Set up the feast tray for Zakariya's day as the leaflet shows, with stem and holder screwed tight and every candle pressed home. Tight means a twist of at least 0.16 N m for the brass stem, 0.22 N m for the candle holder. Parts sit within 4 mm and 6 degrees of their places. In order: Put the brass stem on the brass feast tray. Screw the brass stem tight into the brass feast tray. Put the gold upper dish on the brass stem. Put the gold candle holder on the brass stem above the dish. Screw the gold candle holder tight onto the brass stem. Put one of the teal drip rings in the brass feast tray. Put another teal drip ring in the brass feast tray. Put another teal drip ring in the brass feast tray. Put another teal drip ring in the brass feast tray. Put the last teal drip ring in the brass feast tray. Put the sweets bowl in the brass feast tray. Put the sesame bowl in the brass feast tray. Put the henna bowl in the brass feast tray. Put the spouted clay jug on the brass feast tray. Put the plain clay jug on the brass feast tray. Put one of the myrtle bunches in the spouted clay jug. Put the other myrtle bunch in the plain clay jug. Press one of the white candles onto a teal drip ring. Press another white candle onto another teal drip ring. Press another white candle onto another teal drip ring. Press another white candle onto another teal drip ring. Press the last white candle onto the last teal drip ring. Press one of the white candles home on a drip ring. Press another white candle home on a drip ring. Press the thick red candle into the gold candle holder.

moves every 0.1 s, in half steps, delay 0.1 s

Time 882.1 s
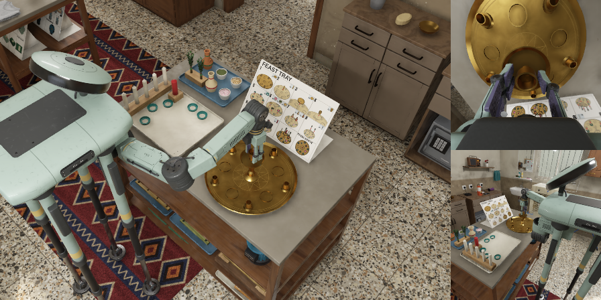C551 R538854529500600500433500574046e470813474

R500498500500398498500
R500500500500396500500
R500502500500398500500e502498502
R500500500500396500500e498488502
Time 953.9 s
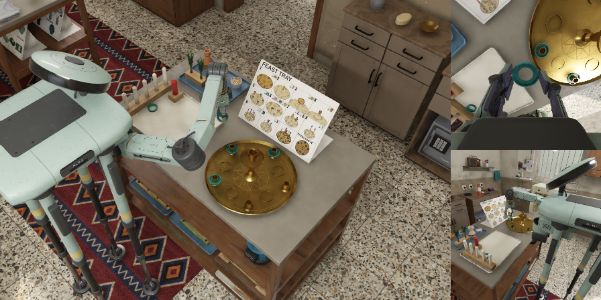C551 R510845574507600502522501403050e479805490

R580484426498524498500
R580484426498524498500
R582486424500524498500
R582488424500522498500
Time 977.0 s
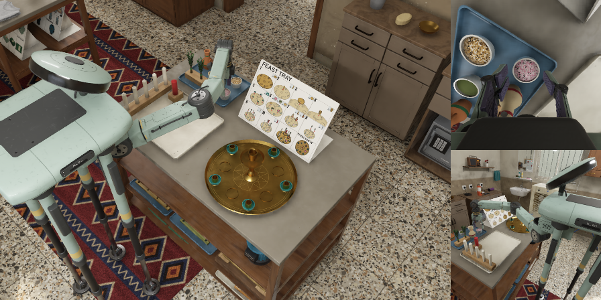C551 R511878651500600500479500402067e487818564

R500526500
R500514500
hold
hold
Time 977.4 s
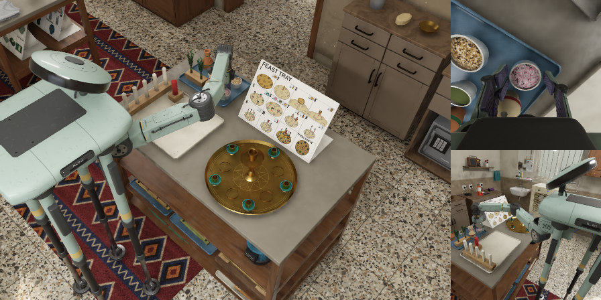C551 R511884651500600500479500402067e488821564

hold
R500500500500500500480
hold
hold
hold
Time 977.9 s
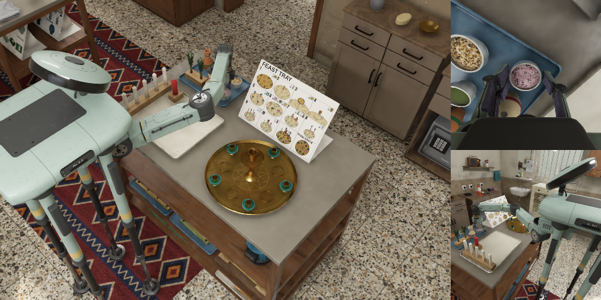C551 R511884651500600500479500402060e488821564

hold
hold
R500488500
R500468500
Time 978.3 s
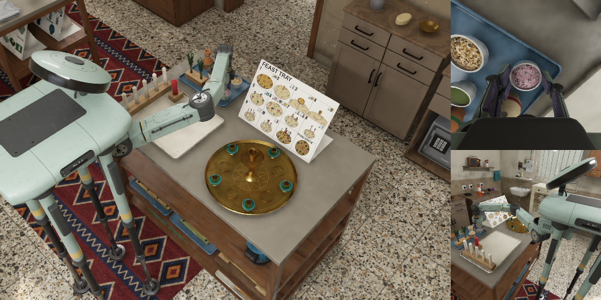C551 R511884651500600500479500402056e488821564

R502446494
R505430484
R511426463
R519430435
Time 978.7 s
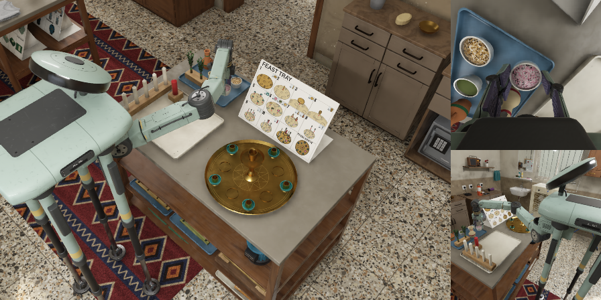C551 R511874650500600500479500402056e487816563

R525440412
R530448402
R530454398
R530458398
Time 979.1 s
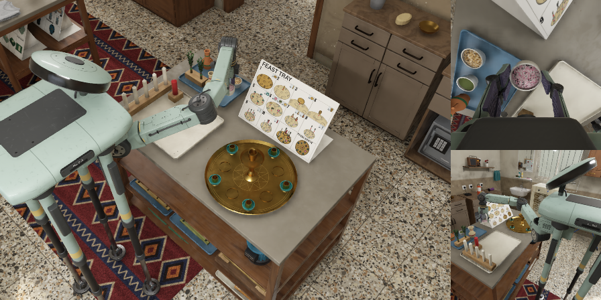C551 R516860633501600501479501402056e490809547

R530460398
R530462396e491474417
R530462398
R530464396498500502500
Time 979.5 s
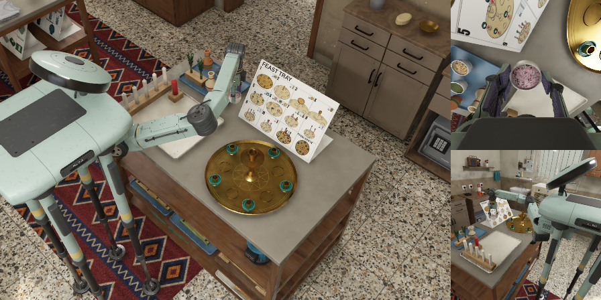C551 R523852611501600501479501402056e489804528

R530466396
R531466394
R530466396
R531468394
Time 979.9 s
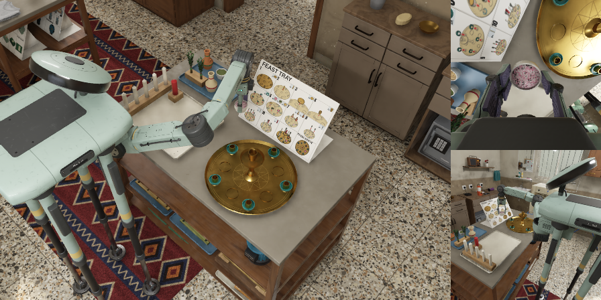C551 R529844589500600500480500402056e485801512

R531470394
R530472396
R533474392
R531478394
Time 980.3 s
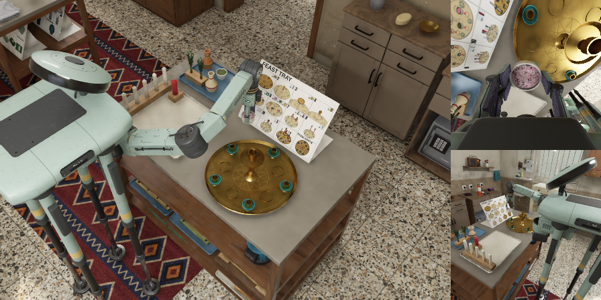C551 R536837566500600500479500402056e480799498

R533482392
R531486394
R531494394
R531502390
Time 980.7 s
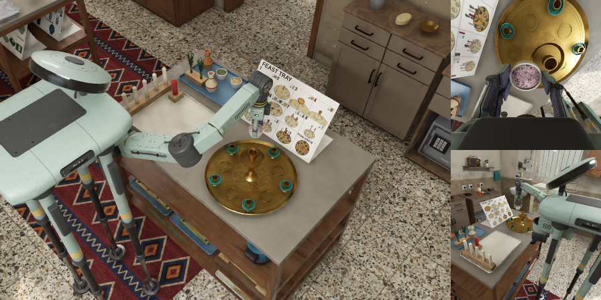C551 R542833543500600500480500402056e476800489

R533516394
R530532400
R527552408
R522570422
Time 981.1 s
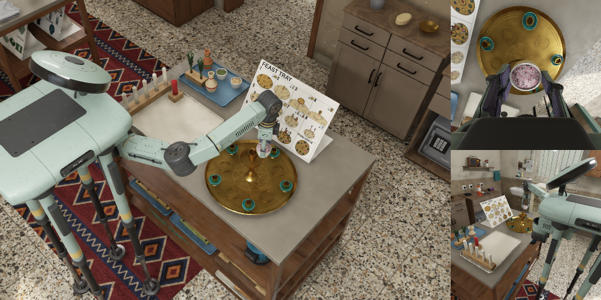C551 R549837520499600500479500402056e472803481

R519588437
R514598455
R508604471e492544473
R503604482
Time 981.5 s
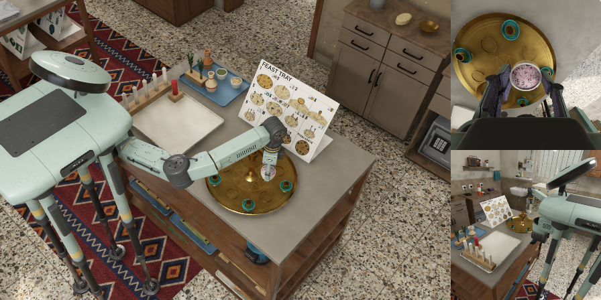C551 R553855506499600500479500402056e471813475

R503596492
R502582498
R500558500
R498540500
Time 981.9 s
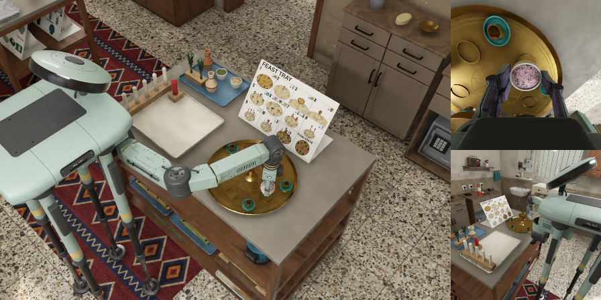C551 R554875503499600500480499402056e470822471

R500520500
R500508500
hold
hold
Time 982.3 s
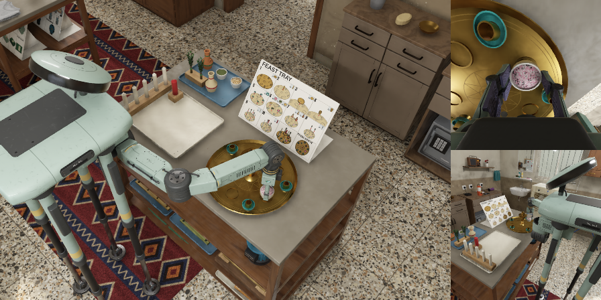C551 R554881503500600500479500402056e470825470

R500500500
R500502500
R500506500
R500510500
R500510500
